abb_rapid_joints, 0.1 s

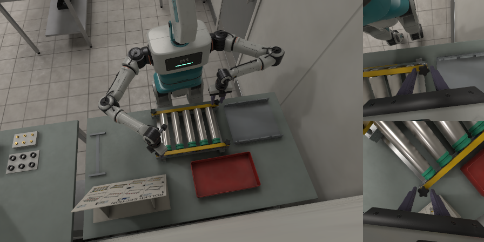R joints 82 42 -75 85 -97 99 99, 528 -256 965, 0 0 -100, 84 54 0, 46. L joints 98 50 -95 137 95 -87 -98, 302 170 966, 0 0 -100, 8 100 0, 47. Torso joints 386. Base. Camera 915 -216 2127, -42 11 -90, 26 96 -1
T_ROB_R: MoveAbsJ [81.6,42.2,-74.8,84.8,-97.4,98.9,98.7], vmax, fine, tool0;
T_ROB_R: g_MoveTo 46.5;
T_ROB_L: MoveAbsJ [98.5,50.3,-95.4,136.5,94.7,-87.0,-98.5], vmax, fine, tool0;
T_ROB_L: g_MoveTo 46.5;
Set_torso [385.9];
Set_base [0.0,0.0,0.0];

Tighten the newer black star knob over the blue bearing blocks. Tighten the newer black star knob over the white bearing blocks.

T_ROB_R: MoveAbsJ [82.0,42.5,-75.5,85.0,-97.0,98.3,70.0], vmax, fine, tool0;
T_ROB_L: MoveAbsJ [98.5,50.3,-95.6,136.5,94.6,-86.8,-69.5], vmax, fine, tool0;
Set_torso [386.8];
